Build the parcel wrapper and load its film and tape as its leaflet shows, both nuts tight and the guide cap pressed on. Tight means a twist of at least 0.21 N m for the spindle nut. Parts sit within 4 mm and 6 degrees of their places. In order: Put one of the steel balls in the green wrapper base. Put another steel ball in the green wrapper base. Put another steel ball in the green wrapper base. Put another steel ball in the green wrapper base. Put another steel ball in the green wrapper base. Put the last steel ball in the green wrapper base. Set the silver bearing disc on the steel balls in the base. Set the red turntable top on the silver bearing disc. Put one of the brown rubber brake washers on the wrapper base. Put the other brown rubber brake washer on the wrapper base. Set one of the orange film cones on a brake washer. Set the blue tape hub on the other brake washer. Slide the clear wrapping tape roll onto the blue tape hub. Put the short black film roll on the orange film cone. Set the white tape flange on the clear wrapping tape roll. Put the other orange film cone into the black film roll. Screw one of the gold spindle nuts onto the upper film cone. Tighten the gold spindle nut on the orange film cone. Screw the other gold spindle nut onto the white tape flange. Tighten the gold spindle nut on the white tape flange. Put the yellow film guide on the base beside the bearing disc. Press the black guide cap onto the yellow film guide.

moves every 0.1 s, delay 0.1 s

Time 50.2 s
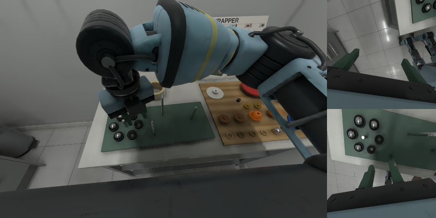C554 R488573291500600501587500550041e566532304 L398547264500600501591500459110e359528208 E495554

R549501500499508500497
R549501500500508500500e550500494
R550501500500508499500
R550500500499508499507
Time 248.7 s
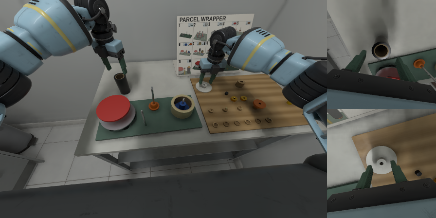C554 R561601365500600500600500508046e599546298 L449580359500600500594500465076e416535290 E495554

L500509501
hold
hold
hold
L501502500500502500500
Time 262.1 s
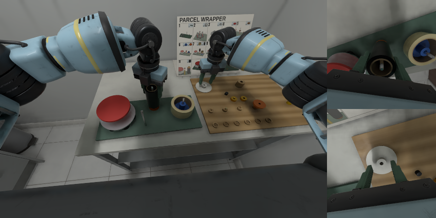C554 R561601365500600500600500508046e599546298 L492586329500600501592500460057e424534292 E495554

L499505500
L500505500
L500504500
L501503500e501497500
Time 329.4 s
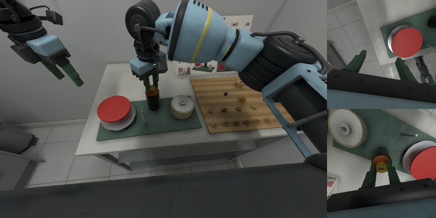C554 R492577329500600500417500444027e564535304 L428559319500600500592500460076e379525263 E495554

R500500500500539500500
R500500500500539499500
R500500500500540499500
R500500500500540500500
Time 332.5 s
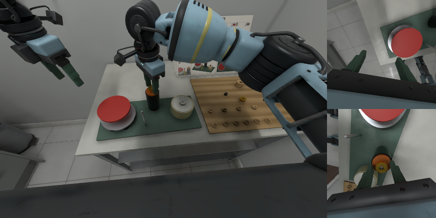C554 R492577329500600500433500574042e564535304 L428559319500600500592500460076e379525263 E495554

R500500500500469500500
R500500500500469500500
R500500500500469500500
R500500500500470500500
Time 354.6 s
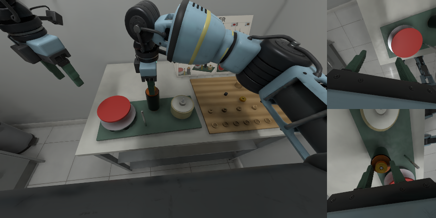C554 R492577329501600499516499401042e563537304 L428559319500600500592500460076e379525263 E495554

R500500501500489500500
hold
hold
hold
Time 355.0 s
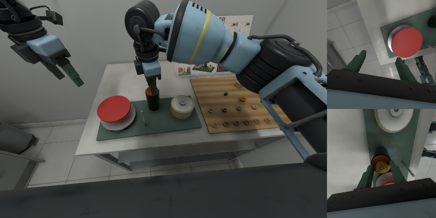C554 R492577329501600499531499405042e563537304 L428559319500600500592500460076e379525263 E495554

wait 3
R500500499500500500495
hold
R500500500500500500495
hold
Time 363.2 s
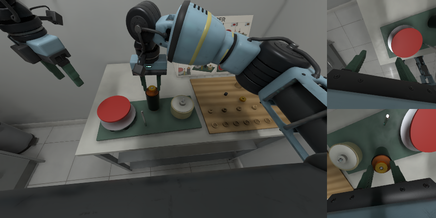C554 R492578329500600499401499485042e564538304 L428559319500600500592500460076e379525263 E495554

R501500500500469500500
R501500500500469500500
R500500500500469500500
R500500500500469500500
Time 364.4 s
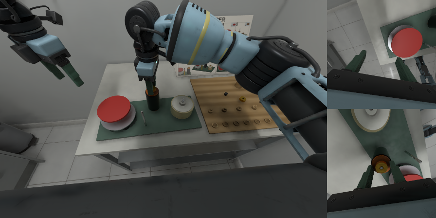C554 R492578329501600499498499400042e563537304 L428559319500600500592500460076e379525263 E495554

R501500500500469500500
R501500500500476500500
R501500500500489500500
R500500500
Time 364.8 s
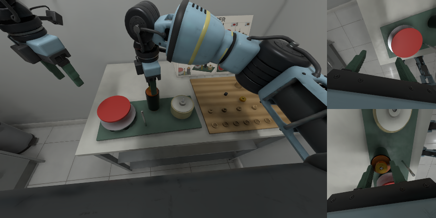C554 R492578329501600499531499405042e563537304 L428559319500600500592500460076e379525263 E495554

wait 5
R500500500500500500495
hold
hold
R500500500500500500495
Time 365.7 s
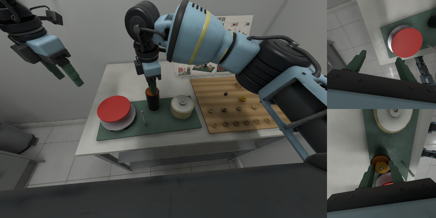C554 R492578329501600499531499405037e563537304 L428559319500600500592500460076e379525263 E495554

hold
R500500500500500500495
hold
R500500500500500500495
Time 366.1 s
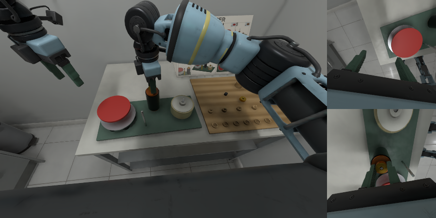C554 R492578329501600499531499405028e563537304 L428559319500600500592500460076e379525263 E495554

hold
hold
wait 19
R500500500500509500500
R500500500500525500500
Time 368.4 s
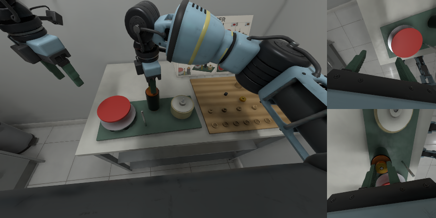C554 R492578329501600499526499403027e563537304 L428559319500600500592500460076e379525263 E495554

R500500500500536500500
R500500500500539500500
R500500500500540500500
R500500500500540500500
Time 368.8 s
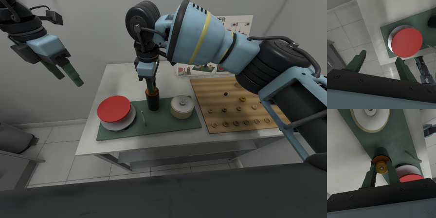C554 R492578329500600498470499405027e563537304 L428559319500600500592500460076e379525263 E495554

R500500500500540500500
R500500500500540500500
R500500500500540500500
R500500500500540500500
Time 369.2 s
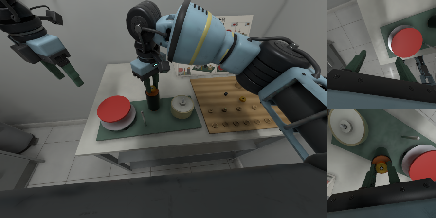C554 R492578329499600499422499438027e564538304 L428559319500600500592500460076e379525263 E495554

R500500500500540499500
R500500500500540499500
R500500500500540500500
R500500500500539500500
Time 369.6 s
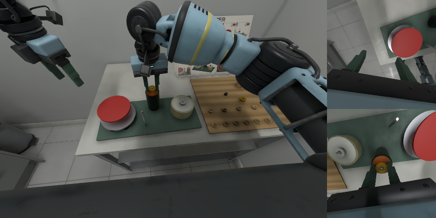C554 R492578328499600499400499493027e564538304 L428559319500600500592500460076e379525263 E495554

R500500500500539500500
R500500500500540500500
R500500500500540500500
R500500500500540499500
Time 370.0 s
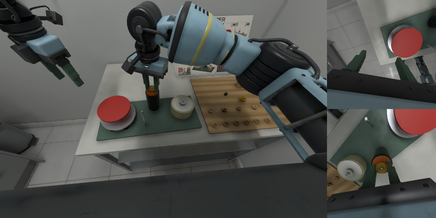C554 R492578328499600500413499550027e564538304 L428559319500600500592500460076e379525263 E495554

R500500500500540499500
R500500500500540500500
R500500500500540500500
R500500500500531500500
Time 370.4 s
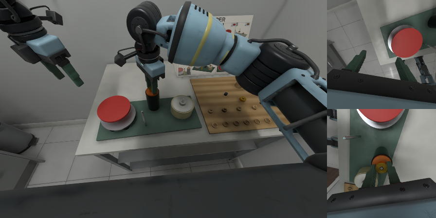C554 R492578328499600500457499590027e564539304 L428559319500600500592500460076e379525263 E495554

R500500500500515500500
hold
hold
R500500500500500500515
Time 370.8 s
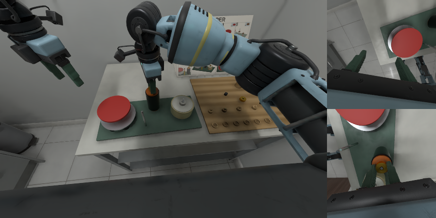C554 R492578328499600501469499595027e564539304 L428559319500600500592500460076e379525263 E495554

hold
hold
hold
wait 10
R500500500500478500503
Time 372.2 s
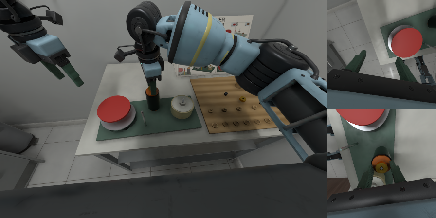C554 R492578328499600501469499595042e564539304 L428559319500600500592500460076e379525263 E495554

R500500500500456500500
R500500500501448500497
R500500500501448500500
R500500500501447499497
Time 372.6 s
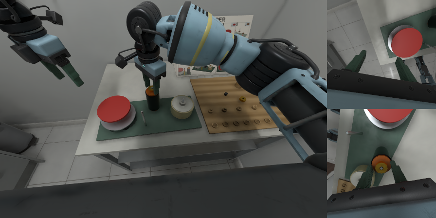C554 R492578328499600501420499560042e564538304 L428559319500600500592500460076e379525263 E495554

R500500500501447499500
R500500499500447500500
R500500500500448500500
R500500500500448500500
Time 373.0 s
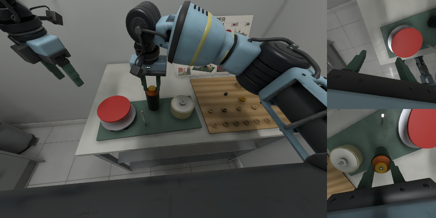C554 R492578328499600500401499485040e564538304 L428559319500600500592500460076e379525263 E495554

R499499500501447500500
R499499500501447500500
R500500500500447500500
R500500500500448500500
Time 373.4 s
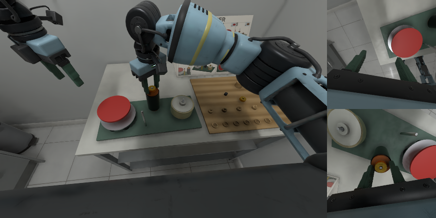C554 R492578329499600501440500420040e564537304 L428559319500600500592500460076e379525263 E495554

R500500500501448500500
R500500500501447500500
R501500500501447500500
R501500500500448500500
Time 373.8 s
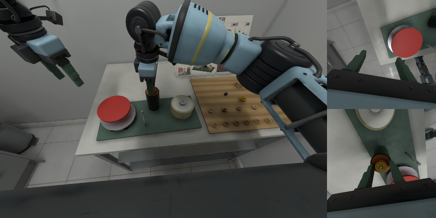C554 R492578329499600500515501401040e564537304 L428559319500600500592500460076e379525263 E495554

R500500500500448499500
R500500500501447499500
R500500500501447500500
R500500500500447500500
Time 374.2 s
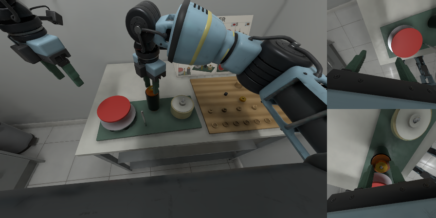C554 R492578328499600500581501441040e564537304 L428559319500600500592500460076e379525263 E495554

R500500500500448500500
R500500500501448500500
R500500500501447500500
R500500500500447500500
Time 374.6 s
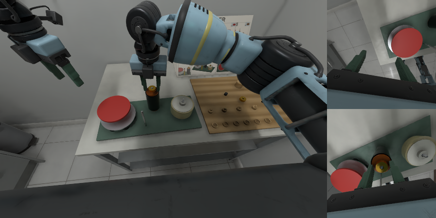C554 R492578328499600500599501515040e565537304 L428559319500600500592500460076e379525263 E495554

R500499500500451499500
R500499500501469500500
R500500500
R500501500500499500500
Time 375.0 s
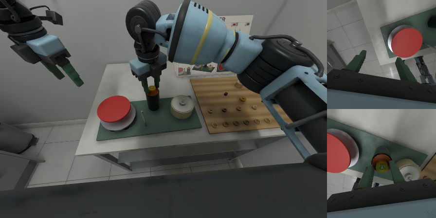C554 R492577328499600500575501567040e565537304 L428559319500600500592500460076e379525263 E495554

R500500500500500499497
hold
R500500500500500500497
R500500500500501500497
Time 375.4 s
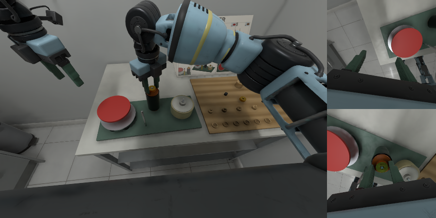C554 R492577328500600500574500567036e564537304 L428559319500600500592500460076e379525263 E495554

hold
R500500500500500500497
hold
R499500500500500500497
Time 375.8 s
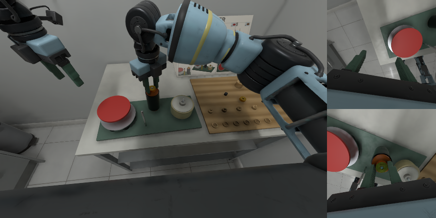C554 R492577328500600501575500566031e564537304 L428559319500600500592500460076e379525263 E495554

hold
R499500500500500501497
hold
hold
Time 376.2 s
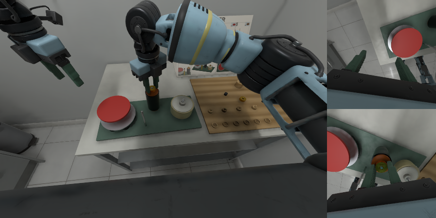C554 R492577329499600501575500566030e564537304 L428559319500600500592500460076e379525263 E495554

hold
hold
R499500500499522500500
R499500500499544500500
R499500500500553500500
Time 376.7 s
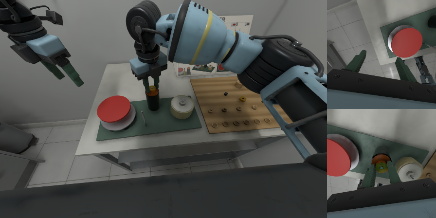C554 R492577329500600500592500540030e564537304 L428559319500600500592500460076e379525263 E495554

R499500500500554501500
R499500500500554501500
R499500500499554501500
R499500500499554501500
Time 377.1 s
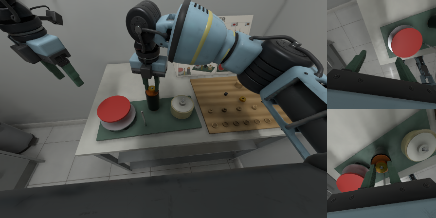C554 R492577329499600500592501461030e564537304 L428559319500600500592500460076e379525263 E495554

R499500500500552500500
R500500500500539500500
R500500500500526500497
R500500500500520500500
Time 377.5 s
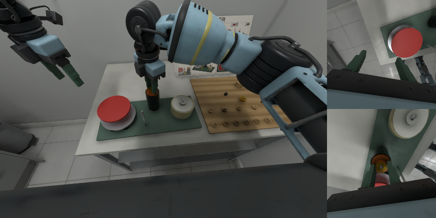C554 R492577329499600500555501416029e564537304 L428559319500600500592500460076e379525263 E495554

R500500500500495500500
R500500500500487500507
hold
R500500500500500500507
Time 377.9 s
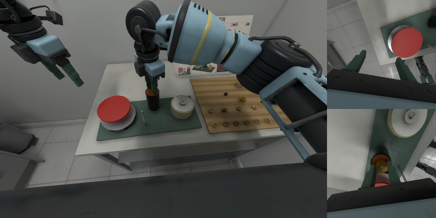C554 R492577329499600500558501419028e564537304 L428559319500600500592500460076e379525263 E495554

hold
R500500500500506500500
R500500500500526500500
R500500500500540500500
R500500500500535501507
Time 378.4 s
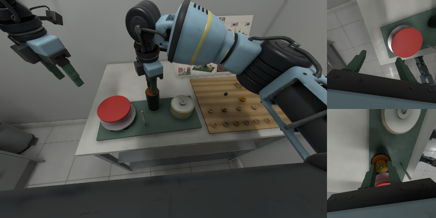C554 R492577329500600500529500404030e564537304 L428559319500600500592500460076e379525263 E495554

R500500500500524501500
R501500500500519500500
R501500500500518500500
R500500500500517500500
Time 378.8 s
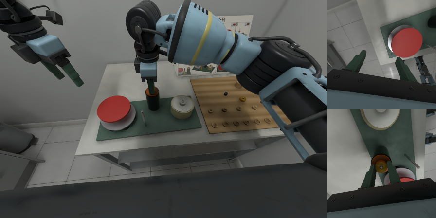C554 R492577329499600501497501400029e564538304 L428559319500600500592500460076e379525263 E495554

R500500501499521500500
R500500501500535500507
R500500501500547500500
R500500501500552501500
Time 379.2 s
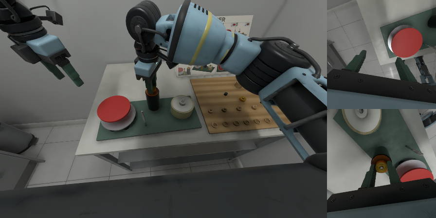C554 R492577329499600501451500413030e564538304 L428559319500600500592500460076e379525263 E495554

R500500501500549501507
R501500501499536500500
R501500501499524500507
R501500501500519500500
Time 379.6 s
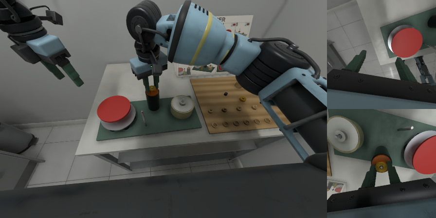C554 R492577329499600500412499452029e564538304 L428559319500600500592500460076e379525263 E495554

R501500501500518500500
R501500501500518500500
R501501501500522500507
R501501501500535500500
